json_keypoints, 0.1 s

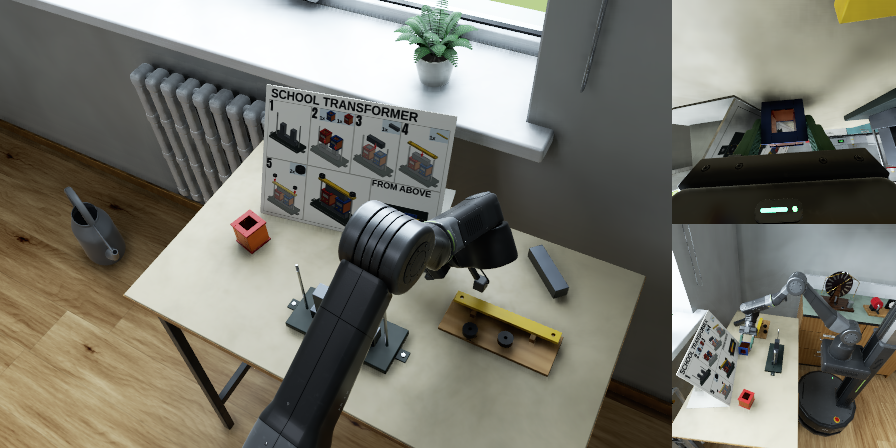R 680 116 37, -4 78 -62, -100 -5 1, 58. Base. Camera 11 -308 1110, 47 43 -77, 58 -81 -10
{"arm": {"points": [685.3, 21.5, 111.5, 719.0, 117.4, 36.9, 641.3, 113.6, 37.4]}, "base": [0.0, 0.0, 0.000]}

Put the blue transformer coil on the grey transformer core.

{"arm": {"points": [684.3, 21.3, 115.0, 712.9, 117.0, 40.4, 645.3, 113.7, 40.9]}}
